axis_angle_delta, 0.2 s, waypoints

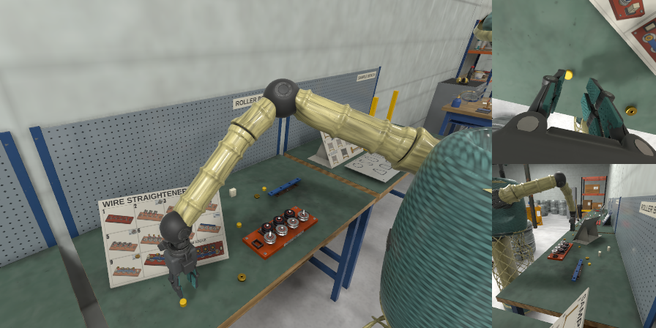R 711 190 86, -1 -1 -100, -35 -94 1, 40. Base. Camera 290 603 808, 41 -79 -46, -88 -47 2

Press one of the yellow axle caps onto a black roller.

position: 0.6 1.2 -2.0; rotation: 0.56 -0.83 0.06 0.6
base: 0.0 0.0 0.0
